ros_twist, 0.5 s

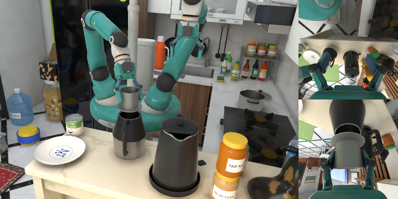R 496 152 1159, 47 40 -79, -64 77 0, 67. L 307 314 1289, 0 0 -100, 0 100 0, 96. Camera 1282 436 1531, -88 -24 -41, -28 96 5

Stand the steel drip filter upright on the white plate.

right_twist: {linear: {x: 0.001, y: 0.000, z: 0.017}, angular: {x: 0.00, y: 0.00, z: 0.00}}
right_gripper: {position: 0.057}
left_twist: {linear: {x: 0.000, y: 0.000, z: 0.000}, angular: {x: 0.00, y: 0.00, z: 0.00}}
left_gripper: {position: 0.096}
